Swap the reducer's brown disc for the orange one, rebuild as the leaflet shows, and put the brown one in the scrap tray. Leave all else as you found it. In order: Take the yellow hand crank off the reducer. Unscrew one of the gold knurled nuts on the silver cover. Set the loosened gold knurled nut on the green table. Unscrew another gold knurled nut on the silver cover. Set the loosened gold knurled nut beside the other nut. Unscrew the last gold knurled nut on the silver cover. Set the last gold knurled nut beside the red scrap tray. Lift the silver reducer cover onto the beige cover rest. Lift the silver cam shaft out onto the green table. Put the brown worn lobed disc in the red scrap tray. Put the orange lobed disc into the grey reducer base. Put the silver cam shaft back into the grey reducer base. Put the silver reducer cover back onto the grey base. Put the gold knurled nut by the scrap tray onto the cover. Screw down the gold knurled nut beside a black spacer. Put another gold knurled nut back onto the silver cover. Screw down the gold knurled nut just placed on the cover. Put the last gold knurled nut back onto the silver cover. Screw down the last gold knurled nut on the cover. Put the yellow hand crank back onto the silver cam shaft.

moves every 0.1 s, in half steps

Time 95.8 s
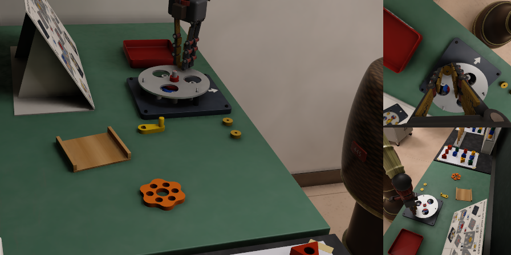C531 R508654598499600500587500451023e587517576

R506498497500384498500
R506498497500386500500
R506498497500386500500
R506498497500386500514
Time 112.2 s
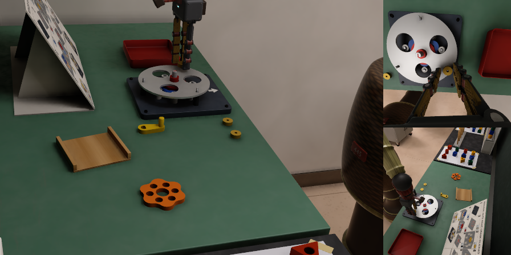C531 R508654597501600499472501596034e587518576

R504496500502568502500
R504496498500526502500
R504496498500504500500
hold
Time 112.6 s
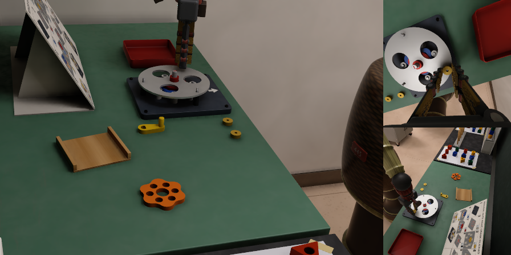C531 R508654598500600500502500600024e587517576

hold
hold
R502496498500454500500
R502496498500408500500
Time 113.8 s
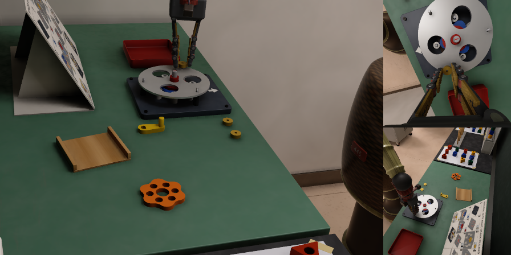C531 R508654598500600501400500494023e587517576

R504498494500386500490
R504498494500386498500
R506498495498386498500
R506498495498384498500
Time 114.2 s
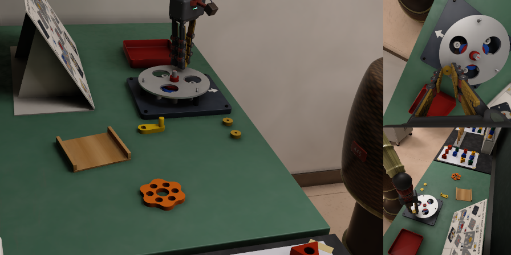C531 R508654598499600501444500417023e587517576

R506498495500384498500
R506498495500386498500
R506498497500386498500
R506498497500386498500
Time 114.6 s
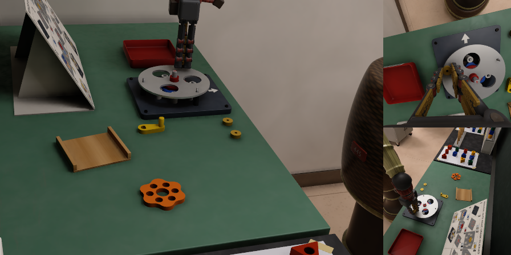C531 R507654598499600500523500403023e587517576

R506498497500386498500
R508498497500386498500
R508498497500384498500
R506498499500384498500
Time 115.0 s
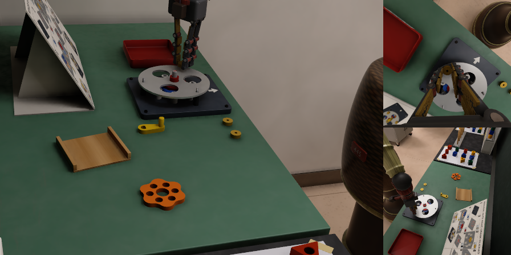C531 R508654597499600500587501451023e587517576

R506498499500386500500
R506498499500386500500
R506498499500386500500
R504498498500386498500
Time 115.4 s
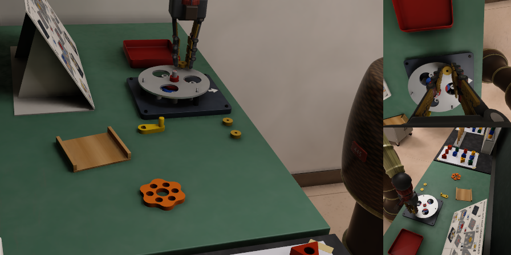C531 R508654597499600500598501521023e587517576

R504498498500386500500
R504498498500394500500
R504496500500432500500
R504492500
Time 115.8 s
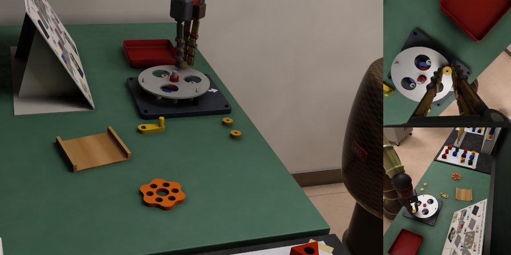C531 R508654597500600499553500585023e587517576

R504490498500496500500
R504490498
R504492498
hold
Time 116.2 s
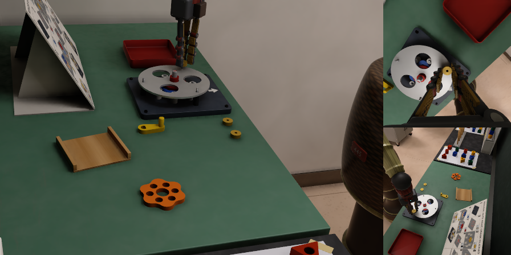C531 R508653597500600499552501586023e587517576

hold
hold
R502484498
R504472500500502500500
R506460503502510500500
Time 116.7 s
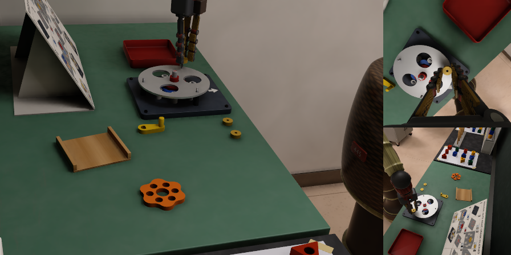C531 R508650598500600499553500585023e588516576

R505458508502524500500
R509468515500546500500
R514484523498568500500
R517494532500588500500
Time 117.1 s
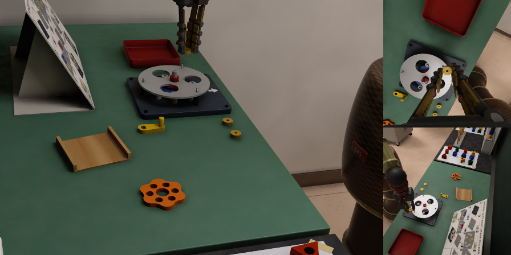C531 R510645601500600499581500559023e591513576

R519496536500600500500
R521496538502608500500
R521496538502610500500
R521496536502610500500
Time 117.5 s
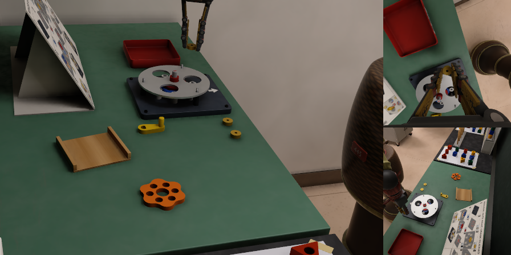C531 R514645610500600500599500486023e593512580

R523496536500610500500
R523496538500610500500
R521496538500608500500
R519502532502596500500
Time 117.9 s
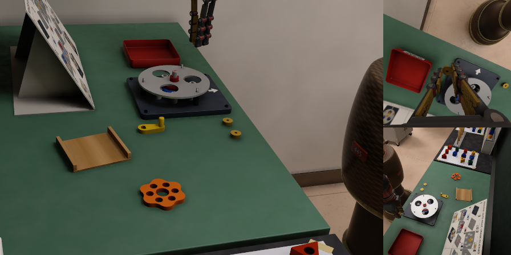C531 R518645618500600500560500420023e595512584

R518510526502580500500
R515528517500558500500
R509546513500538500500
R503566506500520500500
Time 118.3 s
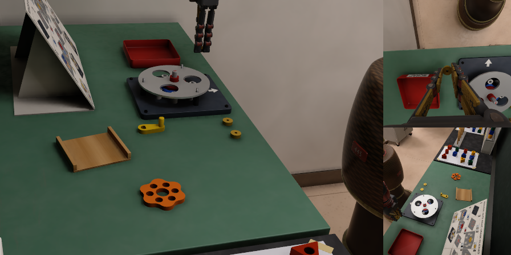C531 R520651621500600500528500404023e594515587

R502574502
R502568498
R504550496
R504528498
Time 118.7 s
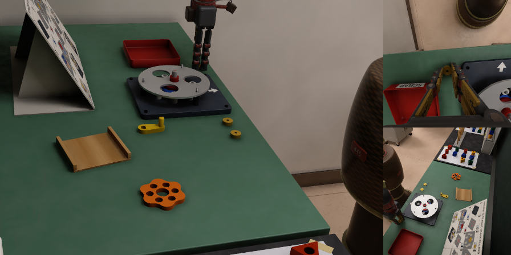C531 R520665622500600500525500403023e589523589

R504516498500500502517
R502506498
hold
hold
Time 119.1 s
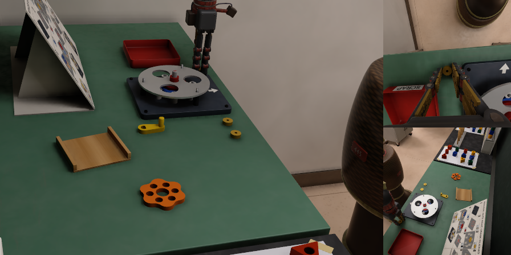C531 R520668621500600500525500403031e588524590

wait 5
R502496500
hold
hold
hold
R504486498
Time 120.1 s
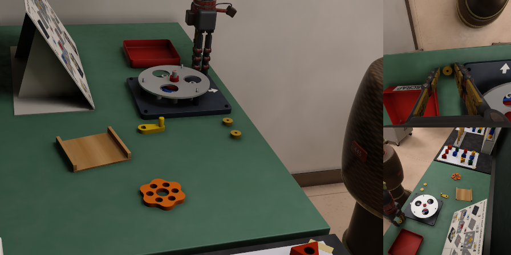C531 R520668622500600500525500403040e588524590

R504472498
R502450498
R502432498
R502416498
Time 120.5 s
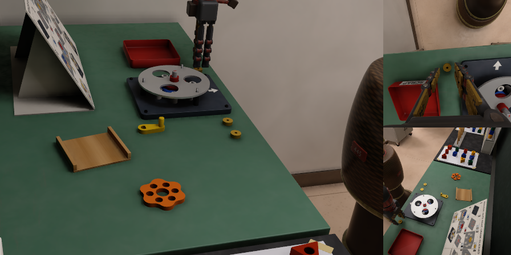C531 R520660621499600500525500403040e591519588

R500412496500498500540
R498428480500494498540
R493452461500488498540
R487476435500480500540
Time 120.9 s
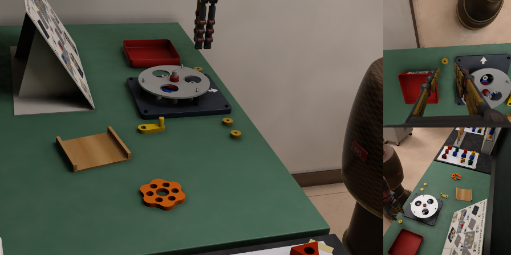C531 R519645618500600500529500404045e596512584

R483490414500472500540
R480496400500468500540
R481496394500466500540
R481496394500466500540
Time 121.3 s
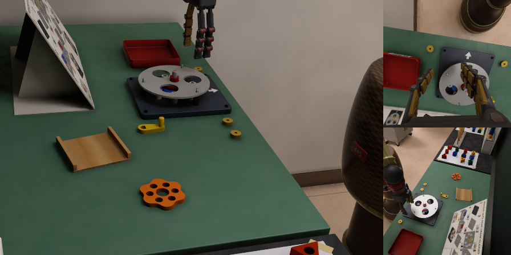C531 R515645601500600501547501411074e595510574

R481496396498466500540
R480496402498468500540
R483500412498470500540
R488510433498478502540
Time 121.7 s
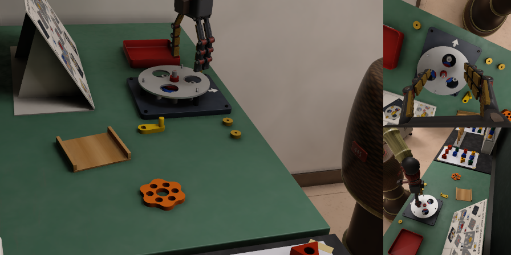C531 R510645578500600501568500427095e592510565

R494526457498486502537
R500546480
R503556492
R502548498
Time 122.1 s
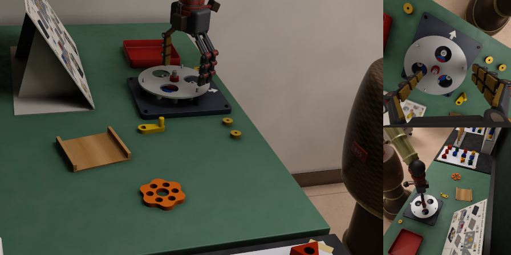C531 R510654572500600500573500431129e588514563

R502532500
R504520498
R504514498500500500480
R502506498
